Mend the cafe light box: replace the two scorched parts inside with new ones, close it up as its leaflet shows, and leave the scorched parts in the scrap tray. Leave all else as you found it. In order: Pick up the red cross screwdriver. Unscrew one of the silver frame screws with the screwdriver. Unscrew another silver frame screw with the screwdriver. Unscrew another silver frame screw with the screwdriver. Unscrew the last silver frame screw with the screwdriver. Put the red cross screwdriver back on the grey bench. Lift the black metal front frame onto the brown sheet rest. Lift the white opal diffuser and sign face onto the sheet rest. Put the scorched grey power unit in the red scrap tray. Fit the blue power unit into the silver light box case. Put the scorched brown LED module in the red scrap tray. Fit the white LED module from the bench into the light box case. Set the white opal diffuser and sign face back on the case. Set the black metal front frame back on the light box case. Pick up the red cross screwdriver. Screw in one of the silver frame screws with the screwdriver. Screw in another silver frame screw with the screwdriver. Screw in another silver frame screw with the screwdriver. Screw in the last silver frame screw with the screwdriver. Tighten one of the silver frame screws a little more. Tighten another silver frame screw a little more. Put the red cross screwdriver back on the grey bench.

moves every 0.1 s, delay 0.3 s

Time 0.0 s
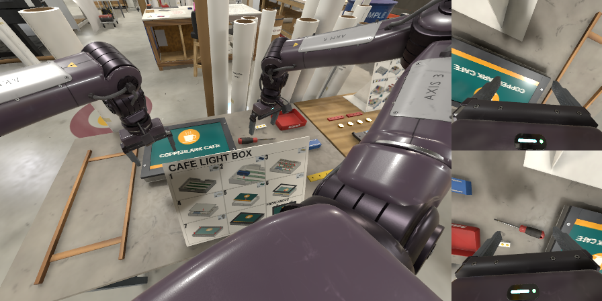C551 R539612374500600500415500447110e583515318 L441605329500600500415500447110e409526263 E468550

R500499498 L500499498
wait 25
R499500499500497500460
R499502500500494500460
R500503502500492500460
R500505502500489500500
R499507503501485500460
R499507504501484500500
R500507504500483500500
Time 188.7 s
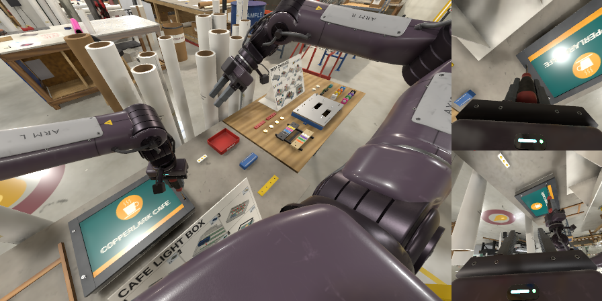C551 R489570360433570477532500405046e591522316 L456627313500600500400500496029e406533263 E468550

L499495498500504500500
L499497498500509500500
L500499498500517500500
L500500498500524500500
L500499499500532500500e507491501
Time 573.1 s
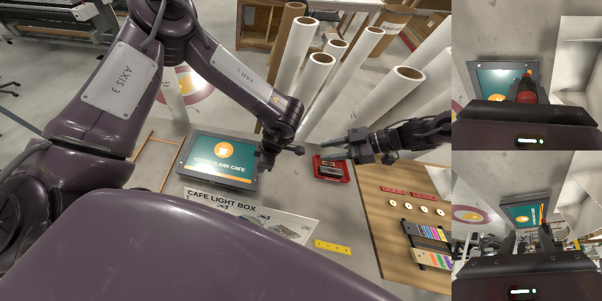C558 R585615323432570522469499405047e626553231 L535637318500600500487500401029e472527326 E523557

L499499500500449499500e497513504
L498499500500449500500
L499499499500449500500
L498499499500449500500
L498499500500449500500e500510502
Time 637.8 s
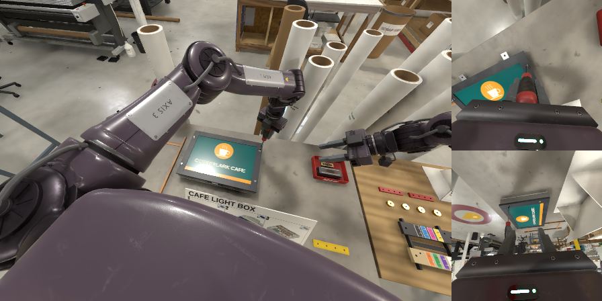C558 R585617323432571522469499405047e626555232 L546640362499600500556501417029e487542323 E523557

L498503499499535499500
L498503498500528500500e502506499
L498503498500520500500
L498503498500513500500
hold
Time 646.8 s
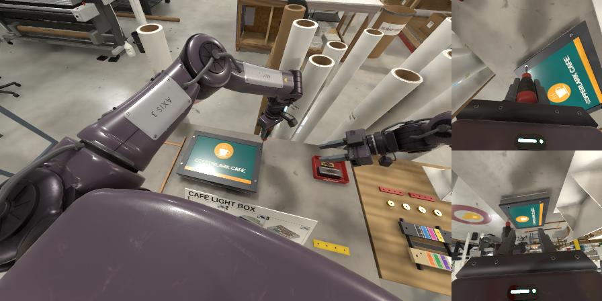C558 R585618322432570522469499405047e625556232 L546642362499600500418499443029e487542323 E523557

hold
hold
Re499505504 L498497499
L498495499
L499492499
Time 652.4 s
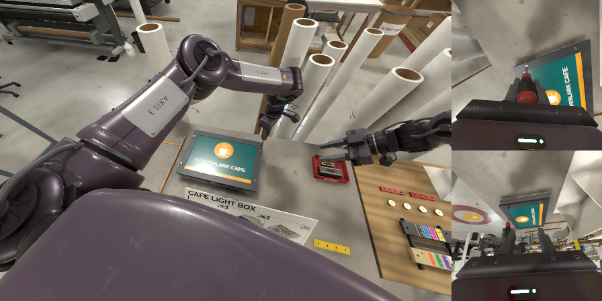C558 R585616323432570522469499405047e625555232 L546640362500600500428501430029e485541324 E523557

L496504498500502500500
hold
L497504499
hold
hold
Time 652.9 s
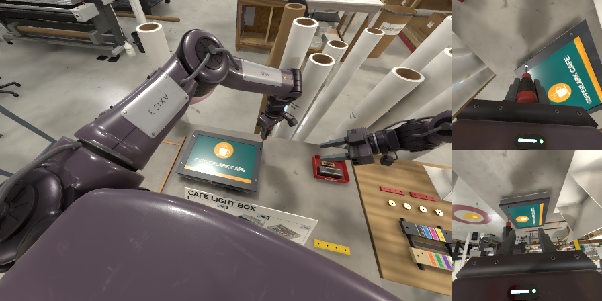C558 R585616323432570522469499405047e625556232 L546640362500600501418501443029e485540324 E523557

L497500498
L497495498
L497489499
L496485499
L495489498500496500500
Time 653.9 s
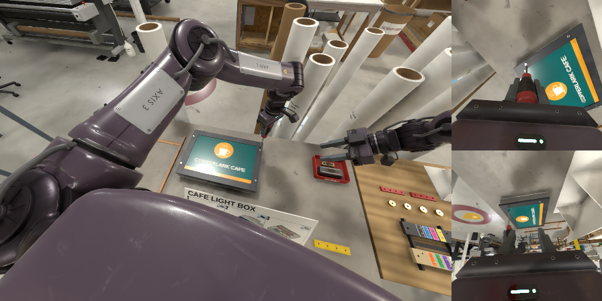C558 R585616322432570522469499405047e625556231 L543636362500600500427500432029e482538325 E523557

L473498504500455500500
L471498505500450500500
L470498506500449500500
L470498506500449500500
L470498505500449500500e477504505
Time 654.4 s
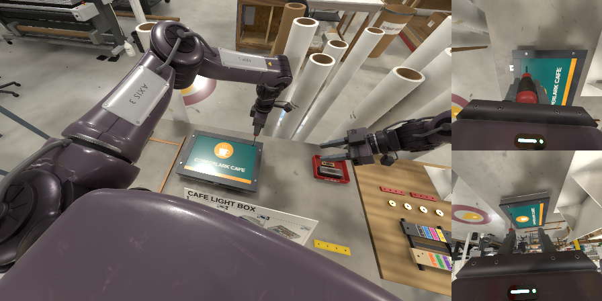C558 R584616322432570522469499405047e625555231 L533635365499600500485500401029e469540330 E523557

L470498505500449499500
L469497506500448500500e478499502
L469497506500448500500e481497501
L471497506500449500500e482497500
L471499505500449500500
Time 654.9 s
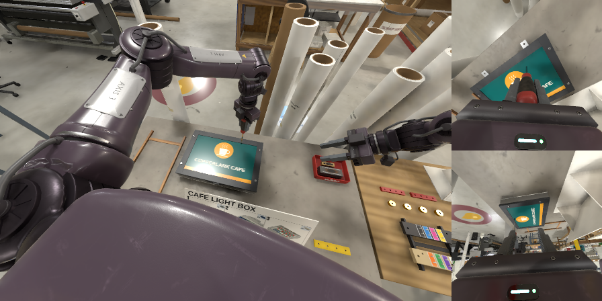C558 R585616322432570522469499405047e626555231 L515634369500600500580500441029e454541333 E523557

L471499506500449500500e483501499
L470499506500448500500
L470499506500448500500e483500499
L471500506500449500500e485498498
L472500506500449500500
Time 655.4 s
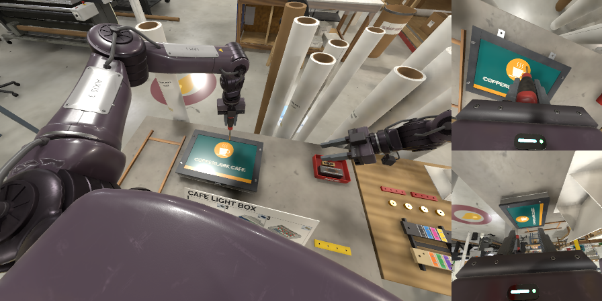C558 R585615322432571522469499405047e626555231 L501632372500600500597500524029e441540332 E523557

L472500506500448500500e486502498
L472499506500448500500
L472500505500449500500e487503497
L471502505500449500500e488501496
L471500506500449500500
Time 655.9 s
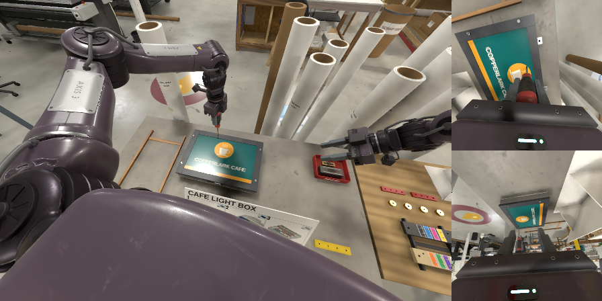C558 R585616322432570522469499405047e626556231 L486634376500600500533500594029e430542331 E523557

L471500506500449500500e487506496
L471501505500448500500e489501496
L471501505500448500500
L472500504500449500500e490504496
Re499498505 L473501504500453500500
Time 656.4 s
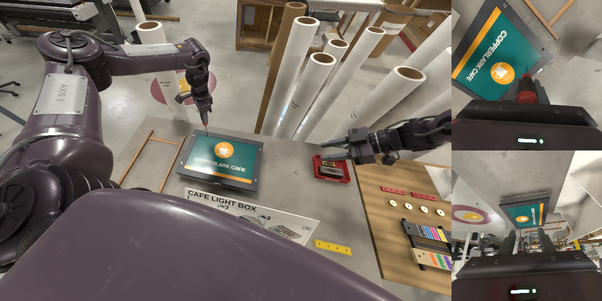C558 R585615322433571522469499405047e626555231 L470634380500600500440500580029e421542328 E523557

L477500505500458500500
L481500503500466500500e498500499
L484501502500473500500
L490498502501481500500
L493499500500487500500
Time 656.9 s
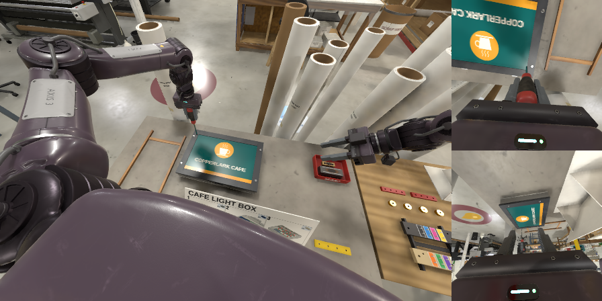C558 R585616322433571522469499405047e626555231 L457635383500600500400500504029e415543325 E523557

L497499499500494500500
hold
hold
hold
hold
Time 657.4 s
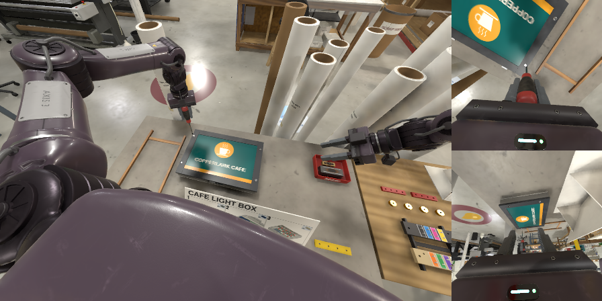C558 R585615322433571522469499405047e626555231 L452635384500600500403500478029e414544324 E523557

L501498498
L502498498
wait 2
L500499499
L500500499
L500502499
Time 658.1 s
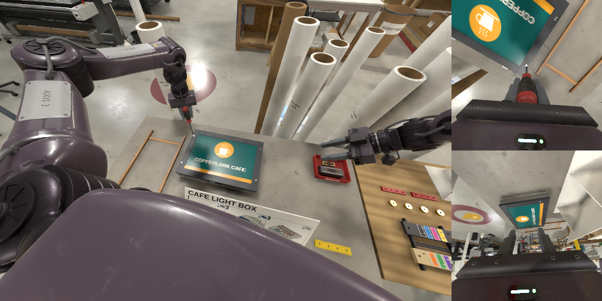C558 R585615322433571522469499405047e626555231 L453635384500600500402500478029e414544324 E523557

L500503500
L500504500
L500505499
L500504498
L500503498
L500502498
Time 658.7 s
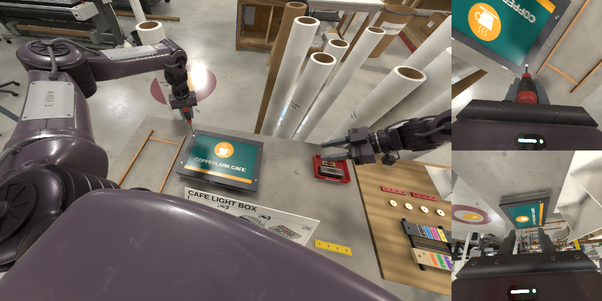C558 R585615322433571522469499405047e626555231 L453638385500600500402500478029e415545325 E523557

L500502499500504500500
L499501499501509500500
L499501499501517500500
L499501499501524500500e506495503
Re499498504 L499501500500532500500
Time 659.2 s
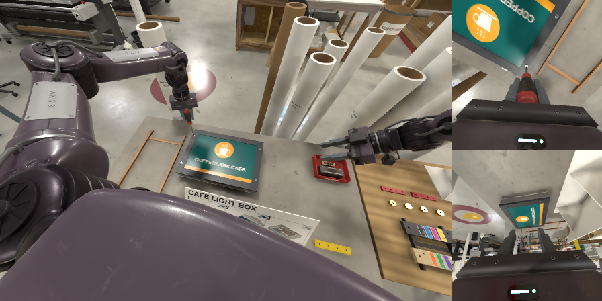C558 R585615322433571522469499405047e626555231 L453638385500600500401500484029e415545325 E523557

L500500500500539500500e507495503
L500501500501545500500
L500501500501549500500
L500501500501551500500
L501501500501551500500
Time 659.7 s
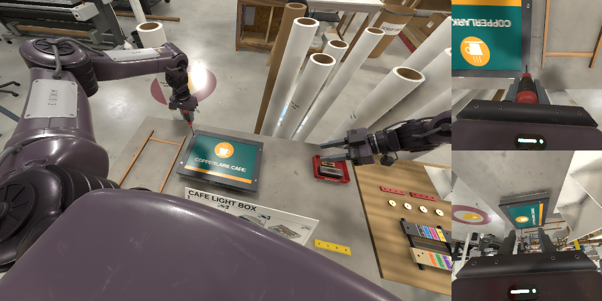C558 R585616323433571522469499405047e626555232 L453640385500600500417500555029e417543326 E523557

L501501500501551500500
L501501500501552500500e503502501
L501501500501552499500
L500500500501551499500e501503501
L501500500501551499500
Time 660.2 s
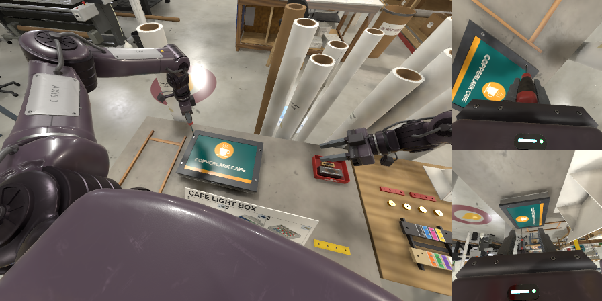C558 R585616323433571522469499405047e626555232 L454639385499600500490500599029e418541327 E523557

L501501499501552499500e502502501
L501501499501552499500
L501500498500551499500e501503501
L501501498500551499500
L501501498500552499500e501502501
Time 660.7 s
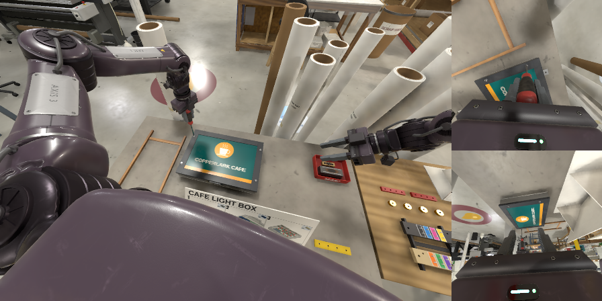C558 R585615323433571522469499405047e626555232 L454638386499600500583501556029e418540327 E523557

L501501498500552499500
L500501498500551498500e501503501
L500501498499551499500
L500501498499551499500e502503501
L500501498500551499500
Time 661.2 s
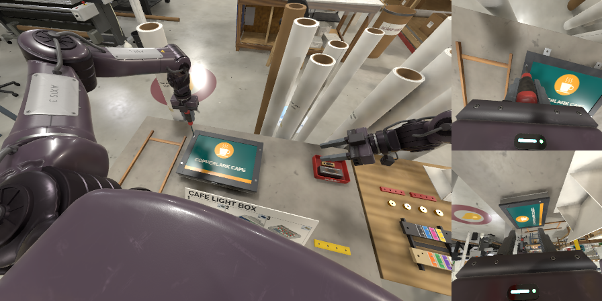C558 R585616323432571522469499405047e626555232 L454639385499600500596501472029e418541326 E523557

L500501498500551499500e501504501
L500502498500548499500
L499502498499542499500
L499501498499535499500e503503501
L500501498500528500500
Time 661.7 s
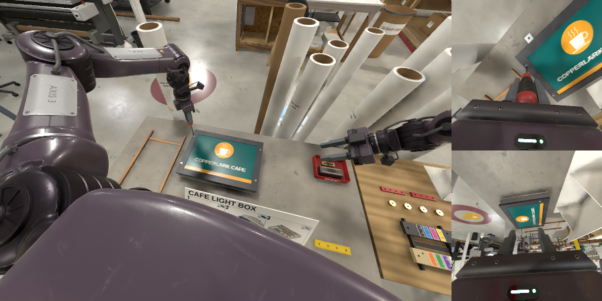C558 R585616323433571522469499405047e626555232 L454639385499600500525500403029e417541326 E523557

L500501498500519500500
L499501498500512499500
L499501498500506499500
hold
hold
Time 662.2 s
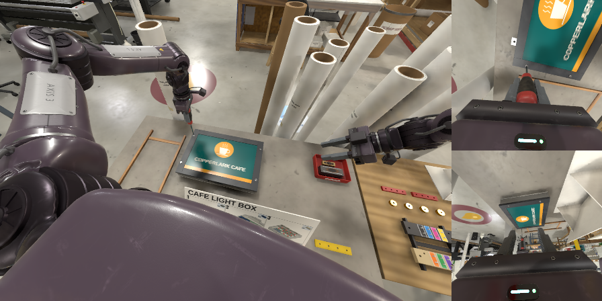C558 R585615323433571522469499405047e626554231 L454638385499600500485500401029e417539326 E523557

L500498498
L500496498
L500493498
L500491498
L499494498500496500500
L500497498500491500500
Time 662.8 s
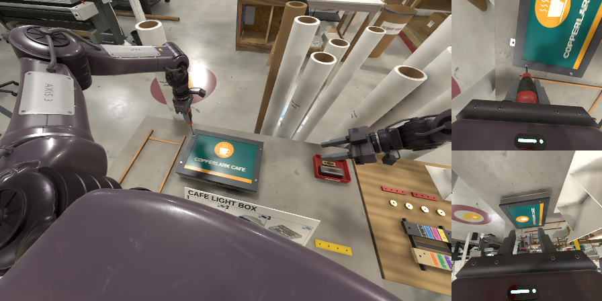C558 R585615322432571522469499405047e626554231 L454637384500600500484500401029e417539325 E523557

L500499499500483500500
L500499499500476500500
L500499499500468500500
L500499499500461500500
L499499498500456500500
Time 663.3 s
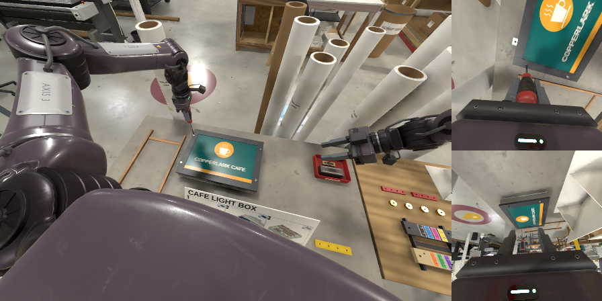C558 R585615322433571522469499405047e626554231 L454635385500600500509500400029e416540325 E523557

L500499498500451500500
L500499498500449500500
L500499499500449500500
L500499499500449500500e505499503
L500499499501449500500
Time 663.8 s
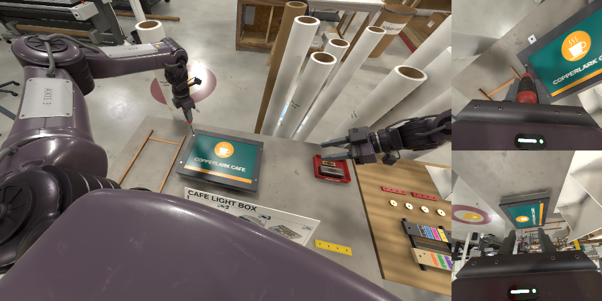C558 R585615322433571522469499405047e626554231 L454635385500600500575500434029e415544325 E523557

L500499500501449500500e505498503
Re499504505 L499500499500448500500
L500498500500448500500e506502503
L499500498500449500500e506497502
L501497500500449500500
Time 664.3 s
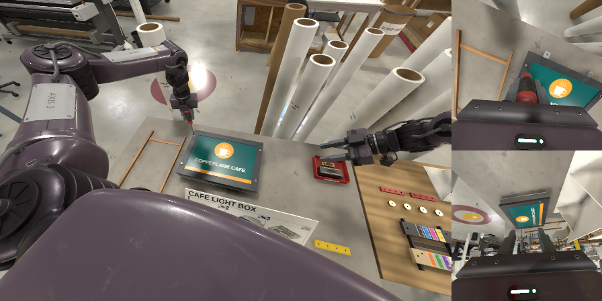C558 R585617322432571522469499405047e626556231 L454639385500600500597500526029e415548325 E523557

L499499498500449500500e505501502
Re499496505 L499498498500449500500e504498502
L499499498500449500500
L499499498500448500500e505500502
Re499501505 L498500498500448500500
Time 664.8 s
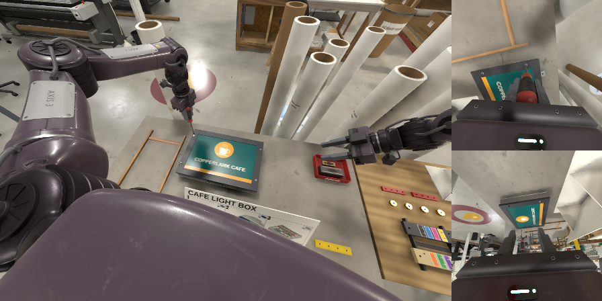C558 R585615322433571522469499405047e626555231 L454636385500600500533500594029e415544325 E523557

L500497499500449500500
L500498498500449500500e504501502
L498501497500449500500
L499498498501449499500e503500501
Re499496505 L499499498500452500500
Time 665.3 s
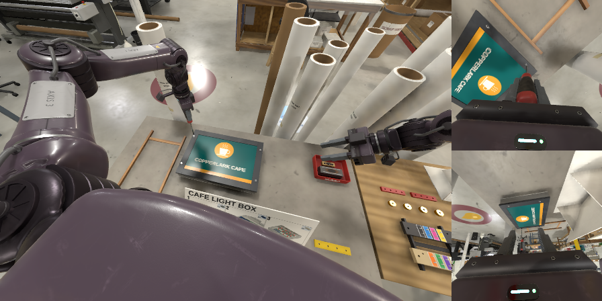C558 R585616322433571522469499405047e626556231 L454637385500600500440500580029e415545325 E523557

L500498498500458500500
L500499498500465500500
L499500497500472500500
L500499498500481500500
L500499498500488500500
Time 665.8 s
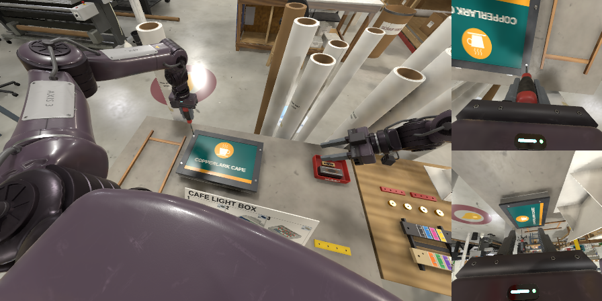C558 R585616322433571522469499405047e626555231 L454637385500600500400500504029e415545325 E523557

L500499498500494500500
hold
hold
hold
L500499499
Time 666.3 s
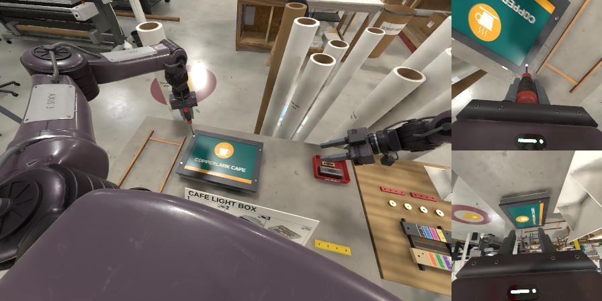C558 R585616322433571522469499405047e626555231 L454637385499600500403499478029e415546325 E523557

L500500500
L499502500
L499503500
L499503499
L499503498
L499502498
